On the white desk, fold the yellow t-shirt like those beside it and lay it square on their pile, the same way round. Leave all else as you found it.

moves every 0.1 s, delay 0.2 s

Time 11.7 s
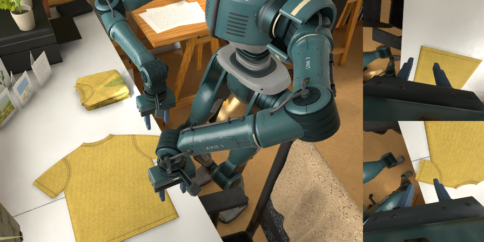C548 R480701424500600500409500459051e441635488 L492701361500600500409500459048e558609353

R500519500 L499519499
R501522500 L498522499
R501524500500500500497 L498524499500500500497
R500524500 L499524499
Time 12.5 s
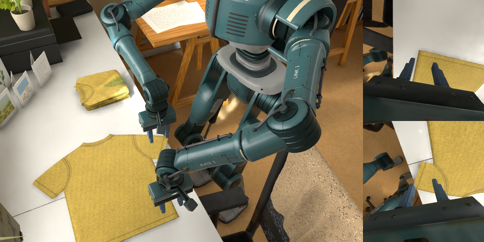C548 R480719423500600500409500459045e445644487 L491719361500600500409500459044e552620355

R501520500 L498520499
R501518500 L499518499
R500515500 L499515500
R500510500 L499510500
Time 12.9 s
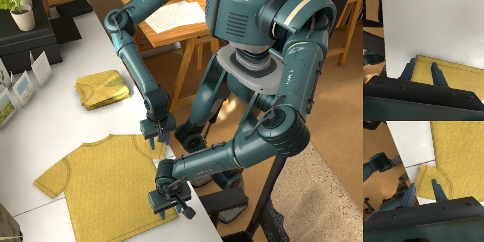C548 R480728423500600500409500459042e447648487 L490728360500600500409500459041e549626356

R500506500 L500506499
R500503500500500500497 L500502500500500501497
R500501500500500500508 L500502500500500500490
R500501500500500500490
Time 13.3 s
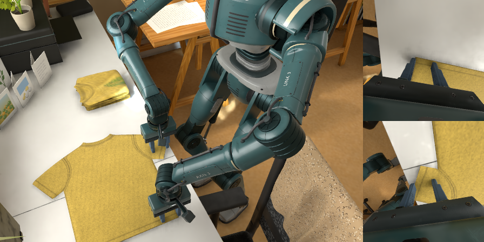C548 R480732423500600500409500459042e449651486 L490732360500600500409500459041e548629357

L501502500500500499509
R500501500500500500507
hold
hold
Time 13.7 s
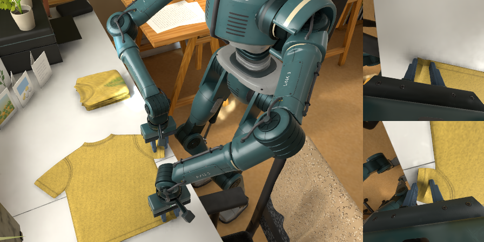C548 R480732423500600500409500459031e449651486 L489732360500600500409500459035e548629357

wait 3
R500501501500500500490 L501502500500500500490
R500501501500500500490 L501502500500500500490
R500501500500500500495
R499501500500500500504 L501502501501500499503
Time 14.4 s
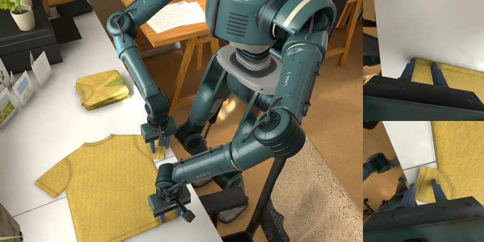C548 R480732423500600500409500459038e449651486 L490732360500600500409499459039e548629357

R500501500500500500493 L501502501501500499497
R500501500500500500490
R500501500500500500490 L501502500500500500500
R500501500500500500503
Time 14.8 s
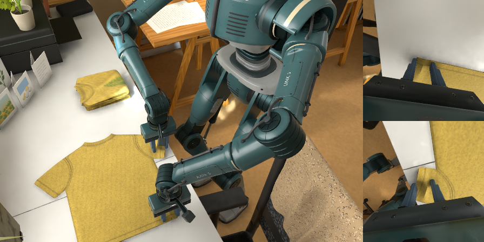C548 R480732423500600500409500459034e449651487 L490732360500600500409500459031e548629357

hold
R500501500500500500490 L501502500500500499492
R500501501500500500490
R500501501500500500494
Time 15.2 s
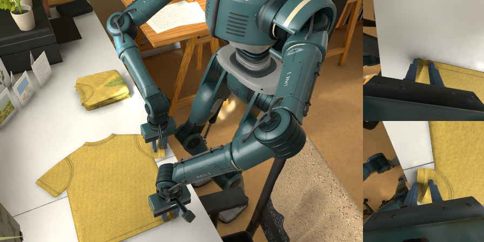C548 R480732423500600500409500459029e449651487 L489732360499600500409499459027e548629357

R499502500500500500504
R499501500500500500495 L501502501500500500495
R500501500500500500490
hold
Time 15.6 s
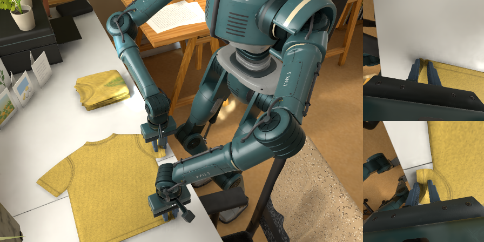C548 R480732423500600500409500459023e449651487 L489732360499600500409499459019e548629357

R500501500500500500503 L502502500501500499500
R500501500500500500495 L502502500501500499493
hold
hold
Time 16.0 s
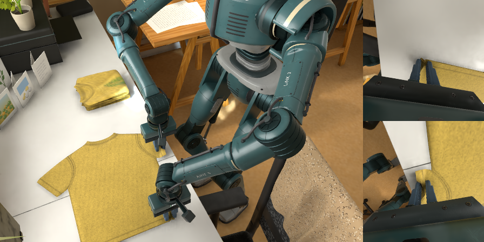C548 R480732423500600500409500459015e449651487 L489732360499600500409499459015e548629357

R500501500500500500503
R500501500500500500495 L501502500500500500495
hold
hold
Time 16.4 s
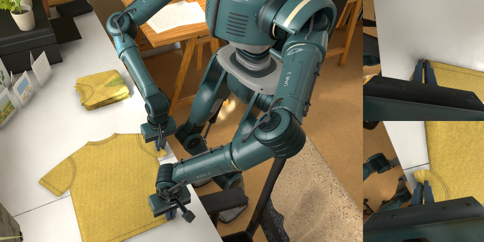C548 R480732423500600500409500459008e449651487 L489732360500600500409500459006e548629357

L501502500500500499500
hold
hold
hold
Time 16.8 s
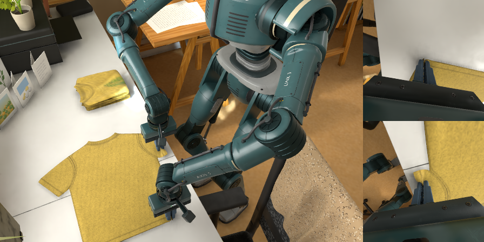C548 R480732423500600500409500459004e449651487 L489732360499600500409499459004e548629357

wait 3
R500500500 L501501501
R500499501 L502499501
R501497501 L503497501
R502495501 L503496501
R503494501 L503495501
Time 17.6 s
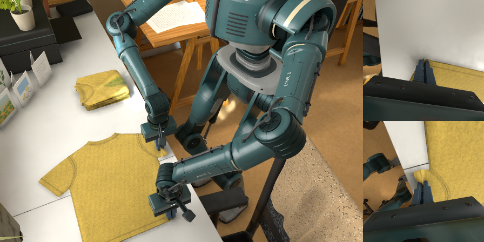C548 R480732424500600500409500459004e448651487 L490732360500600500409500459004e549629357

R504495501 L504495501
R505496502 L505496502
R506497503 L506497503
R507498503 L507498504
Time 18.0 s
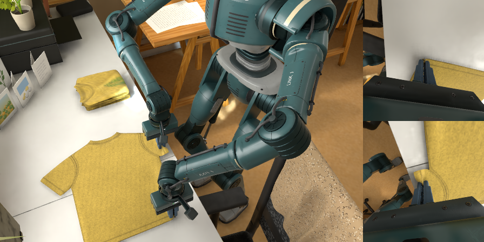C548 R482730424500600500409500459004e448650487 L491729361500600500409500459003e550628356

R508498504 L508498504e510502497
R510498505 L509498504
R511498505 L511499505
R512499505 L512499506
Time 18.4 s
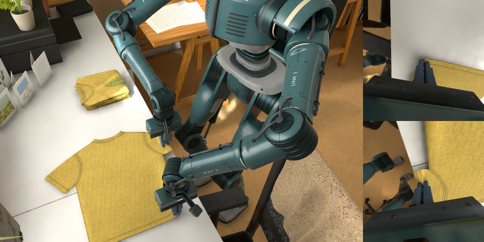C548 R485728426500600499409500459004e448650487 L495728362500600500409500459003e553627355

R513499506 L513499506
R514499507 L514498506
R515499507 L515499507
R516500507 L515499508
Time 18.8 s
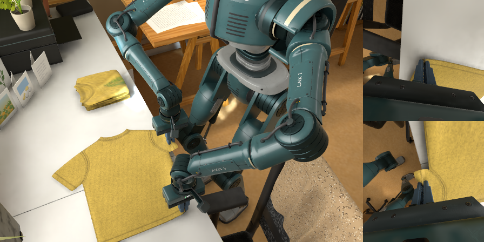C548 R491728428500600500409500459004e448651487 L500728365500600500409500459003e558626354

R515500507 L515499508
R515500507 L515500507e516504498
R514499506 L514500506e517505498
R513499505e503500495 L513500506
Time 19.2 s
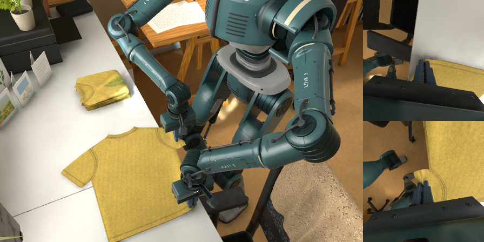C548 R497728431500600500409500459004e449652486 L506727368500600500409500459003e563625353

R511500505 L511500506
R510500505 L510500505
R508500504 L508500504
R504500502 L504500502
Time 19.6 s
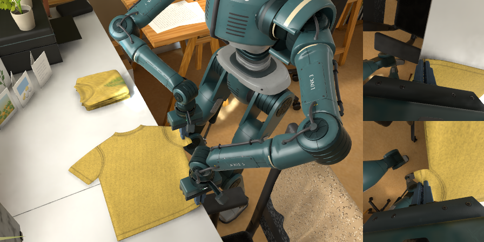C548 R502727434500600500409500459004e451653485 L512727370500600500409500459003e568626352

hold
hold
hold
R500497500501500499500 L500499500501500499500
R499493500501500498500 L500498500502500498500
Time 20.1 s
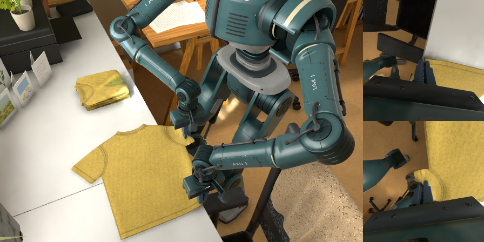C548 R504727434500600500409500459004e451653485 L513727371500600500409500459003e570626352

R498490499501500498500 L499498499501500497500
R498489499501500497500 L499497500501500496500
R497489499502500497500 L499497500502500496500
R495488498502500496500 L498497499502500496500
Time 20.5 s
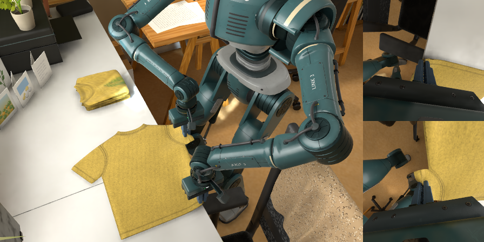C548 R504724434503600501409503459004e450652485 L513727371503600501409504459003e569626352

R492488496502500496500 L498497498502500496500
R490489495502500496500 L498497498502500495500
R489489495502500496500 L496497499502500495500
R487489495502500496500 L495498498502500495500
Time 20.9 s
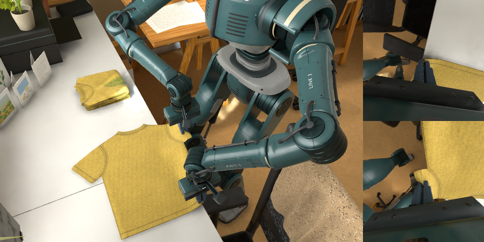C548 R501719433509600504409509459004e448650486 L513725370510599504410511459003e566626352

R484489493502500496500 L495498497503500495500
R483491492502500495500 L495498498503500495500
R481493492502500495500 L495498498502500494500
R480494492502500495500 L494499498502500494500
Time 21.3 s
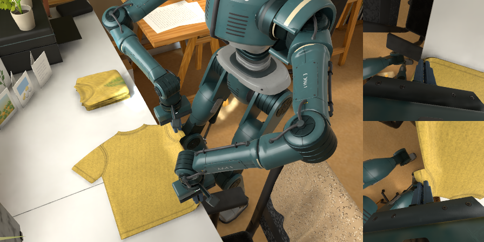C548 R495714430515599507410516459004e446647488 L511724369517598508411519459003e562626353

R479496491502500495500 L493500497503500494500
R478498490502500495500 L493500496503500494500
R477501490503500495500 L493501496502500495500
R478502490503500496500 L494501497502500495500
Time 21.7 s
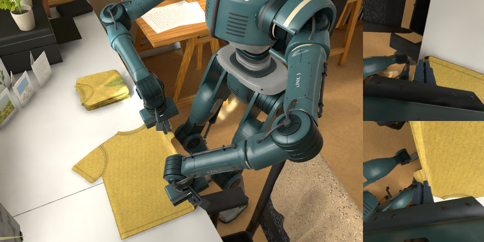C548 R486712426523597510412525460004e444645489 L508724368526596512413529460003e556628354

R479504491502500496500 L494502497503500494500
R479506491502500495500 L493502497503500494500
R480509492502500495500 L494503497502501495500
R482510492502500496500 L495503497502501495500
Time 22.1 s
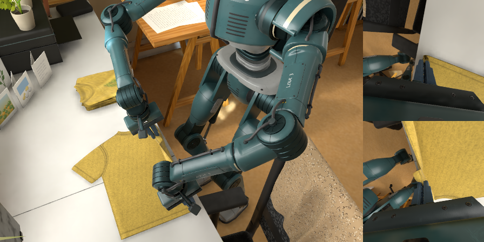C548 R476713422529595513414532461004e445645487 L505724367534593516416537461003e550630357

R485511493502500496500 L496503498502500494500
R487512494502500496500 L495503498502500495500
R488513495502500496500 L495503498502500495500
R490512496502500496500 L497504499502500495500
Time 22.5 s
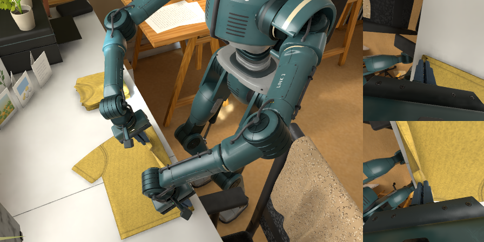C548 R469718419536592516416539462004e448646483 L503726366541589518419545463003e543634361

R493512497501500496500 L498504499502500496500
R494512498501500497500 L498503499502500496500
R495512498502500497500 L499503499502500496500
R497511498502500497500 L499503499502500496500
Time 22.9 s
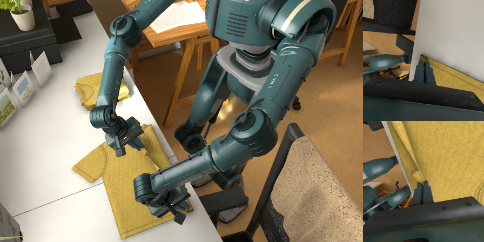C548 R465723417541589518419545463004e453649478 L501727366547586521422552465003e538638365

R499510499501500498500 L500503500501500497500
R499508500501500498500 L500502501501500498500
R499505501
L500500500500500499500
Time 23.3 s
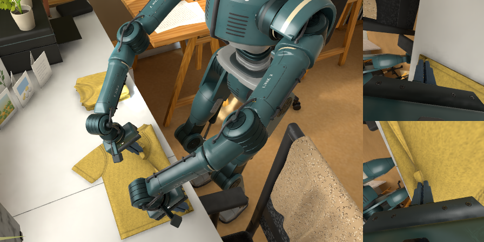C548 R463728417545587520421549464004e459651472 L501728366551583523425556466003e534641369

R500500500
hold
hold
hold
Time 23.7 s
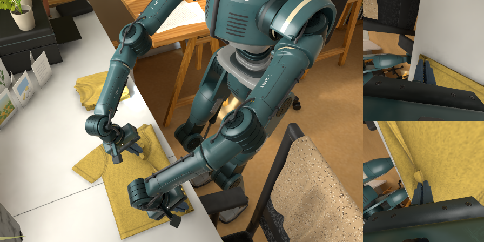C548 R463729417546587520421550464004e461651470 L501728366552582524425557466003e533642370

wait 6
R500499500500500500510 L500499500500500500510
R500498500 L500498500
R499497500 L499497499
R499497500500500500509 L499497499501500500509
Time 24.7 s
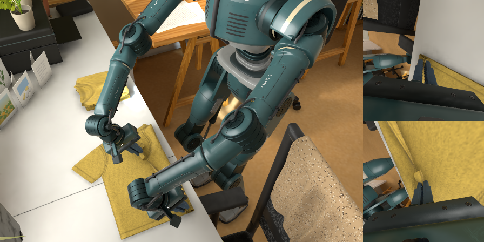C548 R463728417545587520421550464009e461651471 L501728366552582524425557466011e533642370

R499497500 L498497500
R498497499500500500507 L498497500500500500507
R497496499 L497496499
R497496498500500500506 L497496498500500500506
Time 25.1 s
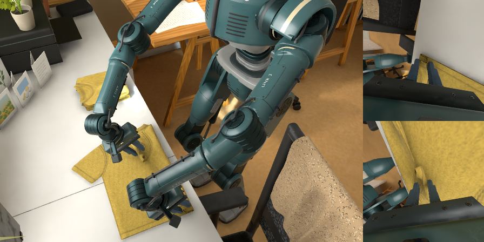C548 R463727416545587520421550464027e460650471 L500727365552582524425557466027e533641369

R496497498 L496497498
R496497498500500499505 L495497498500500500505
R495497498 L495497498
R496497498 L495498498
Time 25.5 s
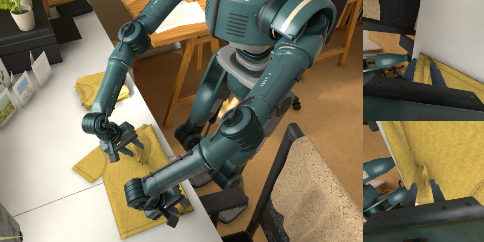C548 R461725416545587520421550464039e461649470 L499725365552582524425557466039e532641370

R498498498 L497499499
hold
hold
hold
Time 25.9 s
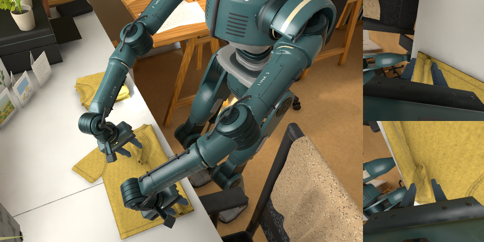C548 R460724415546586520421550464040e463648467 L497725364552582524425557466040e530641371

R499501501499500503500 L500501500499500502500
R500502501498500505505 L500502500497500505500e506490489
R501503502497500506500 L499503501496500507500
R503504503496500508503 L499503501496500509503
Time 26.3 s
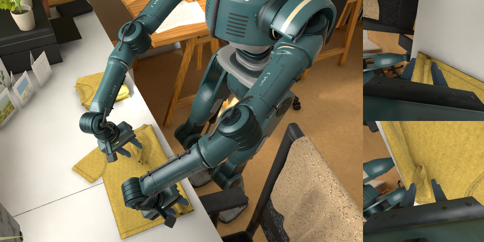C548 R460725415544588520420548464042e461648469 L497725364550583523424555465040e531641371

R503504504496500510500 L499504501495500512500
R503504504495500511504 L498504502494500513500
R503505504494500512500 L498505502493500514500
R503505504494500512504 L498505502493500514500
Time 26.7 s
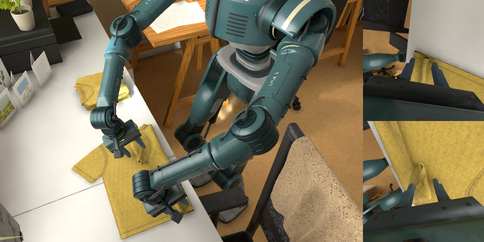C548 R461726417531594515415535461052e453649478 L497726364537592516417540462043e538635364

R504504504495500512500 L498504502494500514500
R504503504495500511503 L498504502494500514503
R503503503495500510500 L498503501495500512500
R502503502496500509500 L498503501495500510500
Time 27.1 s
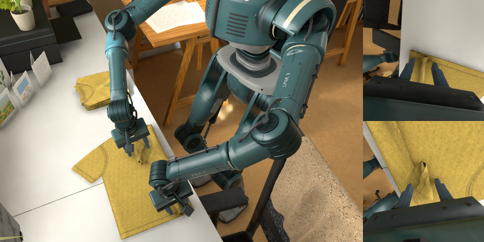C548 R463728418514599507410515459059e448648484 L496728365516598507410518460043e547631358

R502503502497500507500 L499502501496500508500
R501502501497500505500 L499502501498500506500e507495497
R498501500 L498501500499500503500
R495500499
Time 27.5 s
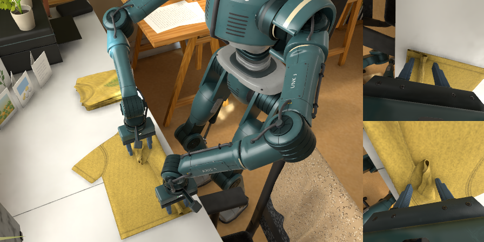C548 R464730419501600501409502459059e446647487 L495729366502600501409502459046e553629356

R493500497 L497500499
R492500496 L497500499
R492500496 L497500499
R491500496 L496500498
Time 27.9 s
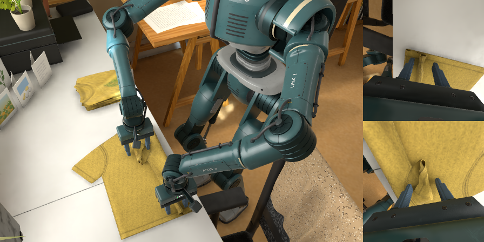C548 R461730419500600500409500459059e446647487 L494730366500600500409500459046e553629355

R490500496 L495501498
R489501495 L495501498
R489501495 L495500498
R489500495 L495500497
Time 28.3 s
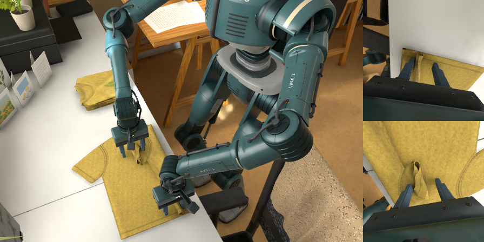C548 R457730417500600500409500459059e446647486 L492730365500600500409500459046e552629356

R489500495 L494500497
R489500495 L493500497
R488500494 L493500496
R488500494 L493501496
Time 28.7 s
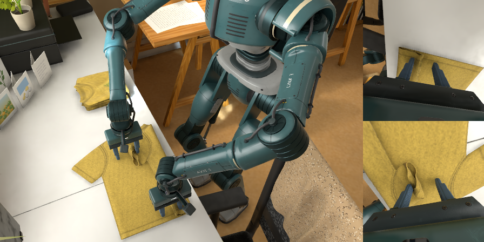C548 R452730415500600500409500459059e447647485 L490730364500600500409500459046e550630357

R489500495 L492501496
R489500495 L492500497
R489500495 L492499496
R489500495 L492500496
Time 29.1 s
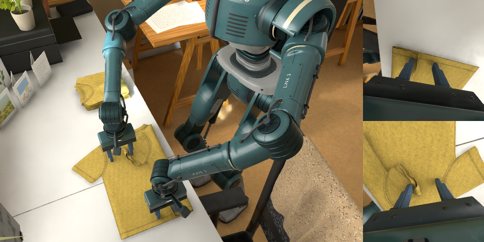C548 R447730412500600500409500459059e448647483 L486730362500600500409501459046e548631358

R489500495 L492500496
R489500495 L492500496
R490500495 L492499496
R491499496 L492498497
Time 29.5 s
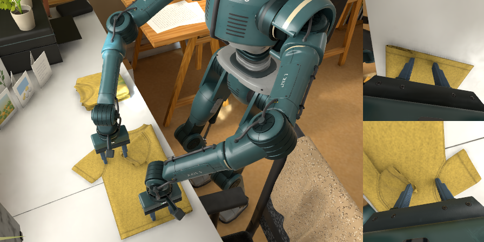C548 R442730410500600500409500459059e450647480 L483730361500600500409501459046e545632359

R492495496 L492495497
R491491496 L492492496
R492489496 L492489495
R493488496 L493488496
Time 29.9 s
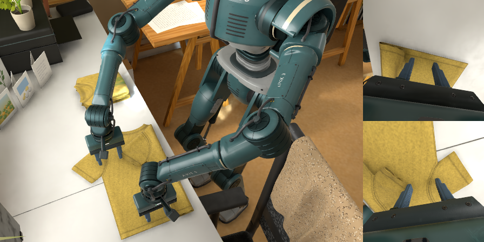C548 R438729408500600500409500459059e452646477 L479728359500600500409501459046e543633360

R494489497 L494489497e496492501
R495491498 L495491498
R497494499 L496495499
L499499500
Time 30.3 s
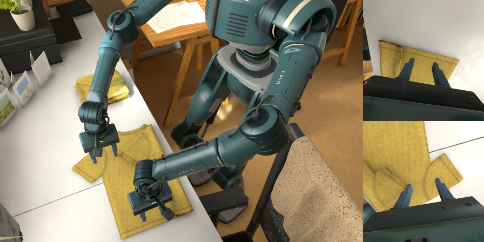C548 R435724407500600500409500459059e452643476 L476724358500600500409500459046e541631361

hold
hold
B503500504
B513499513
R500501499 B522499522
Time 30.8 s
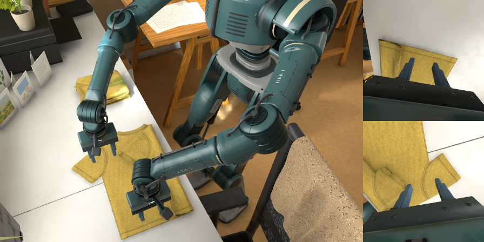C548 R435723407500600500409500459059e452643476 L476723357500600500409500459046e541630361

L499502498500500500500 B523499522
L500501499 B513499512
hold
hold
